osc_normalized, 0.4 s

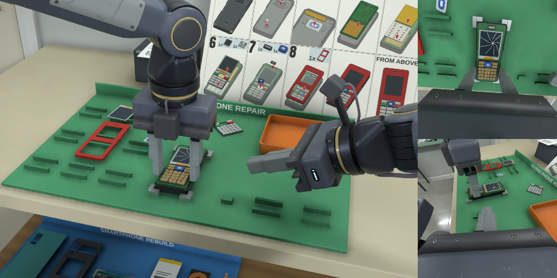R 493 107 60, -21 86 -45, 97 24 0, 0. L 432 212 38, 0 0 -100, 41 -91 0, 47. Camera -16 -212 468, 66 53 -52, 64 -77 2

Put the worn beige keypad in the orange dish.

[0.000, 0.000, 0.000, 0.000, 0.000, 0.000, 0.98, 0.000, 0.003, -0.005, 0.000, 0.002, -0.013, 0.21]
